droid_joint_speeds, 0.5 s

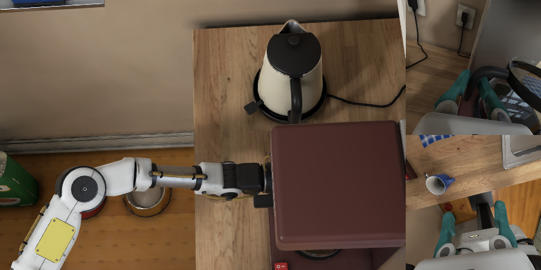R joints 21 39 73 79 143 -88 -132, 464 8 234, 0 0 -100, 0 -100 0, 72. L joints 71 81 61 75 108 18 0, 657 475 82, 99 4 -12, 4 -100 1, 9. Torso joints 715. Camera 504 64 1439, -6 36 -93, 100 -2 -8

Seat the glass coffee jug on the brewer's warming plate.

[0.00, 0.00, 0.00, 0.00, 0.00, 0.00, 0.00, 0.00, 0.00, -0.01, -0.01, 0.00, 0.02, 0.01, -0.05, 0.57, 0.000]
